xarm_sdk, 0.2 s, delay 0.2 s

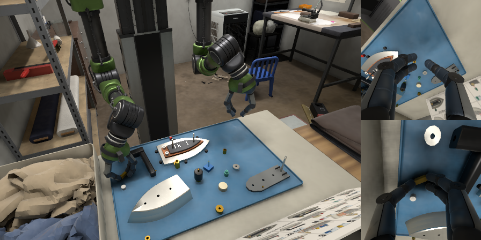R 423 -249 823, -1 2 -100, -30 95 2, 20, tips 0 -19 146, 12 19 147, -12 16 146. L 420 200 958, 0 0 -100, 68 73 0, 15, tips 0 16 145, 12 -16 147, -12 -15 146. Base. Camera 975 -220 1419, -76 26 -59, 36 93 -4
right.set_servo_cartesian([422.8, -248.9, 822.6, 178.7, 0.0, -162.3])
right.set_gripper_position(134)
right.move_thumb(0.0, -19.4, 145.6)
right.move_index(11.5, 19.0, 147.1)
right.move_middle(-11.5, 16.2, 146.3)
left.set_servo_cartesian([420.4, 200.3, 957.9, 180.0, 0.0, 136.8])
left.set_gripper_position(98)
left.move_thumb(0.0, 16.3, 145.5)
left.move_index(11.5, -15.9, 146.9)
left.move_middle(-11.5, -14.8, 146.3)
base.move(0.0, 0.0, 0.0)

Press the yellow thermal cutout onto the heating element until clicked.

right.set_servo_cartesian([422.7, -248.8, 822.2, 178.7, 0.0, -162.3])
right.set_gripper_position(1)
right.move_thumb(0.0, -9.8, 141.5)
right.move_index(11.5, 7.3, 143.2)
right.move_middle(-11.5, 8.7, 144.1)
left.set_servo_cartesian([420.5, 200.4, 957.8, 180.0, 0.0, 136.8])
left.set_gripper_position(95)
left.move_thumb(0.0, 15.6, 145.6)
left.move_index(11.5, -15.8, 147.0)
left.move_middle(-11.5, -14.9, 145.7)
